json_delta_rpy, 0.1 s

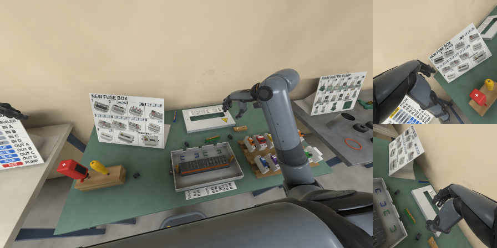R 490 -296 1112, 0 -1 -100, 88 48 -1, 46, tips 17 17 123, 26 78 124, 6 81 124, -16 81 121. L 431 466 1233, 0 0 -100, -97 26 0, 96, tips 17 13 122, 29 -106 123, 6 -107 125, -18 -107 121. Base. Head -11 50. Camera 127 -14 1514, 63 -12 -76, -18 -98 0

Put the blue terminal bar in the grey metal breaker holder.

{"right": {"position": {"x": 12.4, "y": 15.6, "z": 0.4}, "rotation": {"roll": -0.6, "pitch": -0.9, "yaw": 3.6}, "grip": 0.51, "thumb": {"thumb_x": -0.6, "thumb_y": -3.6, "thumb_z": -0.6}, "index": {"index_x": 0.1, "index_y": 2.8, "index_z": 0.1}}}
